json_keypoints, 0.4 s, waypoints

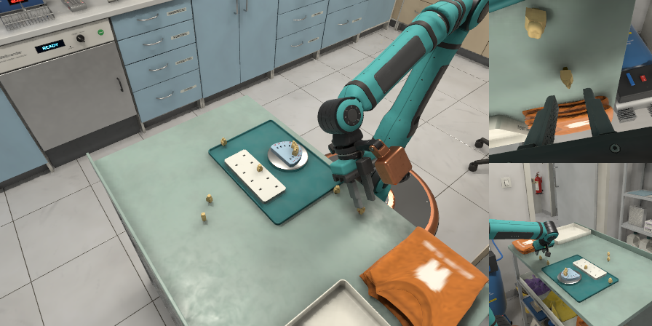R 435 122 57, 11 60 -79, -98 18 0, 33. Camera 1004 286 732, -47 -50 -72, -72 69 -1
{"arm": {"points": [420.9, 49.5, 152.1, 460.8, 116.8, 57.3, 408.5, 126.7, 57.2]}}

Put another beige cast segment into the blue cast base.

{"arm": {"points": [424.4, 54.8, 122.2, 462.3, 123.4, 27.6, 409.8, 132.2, 27.9]}}
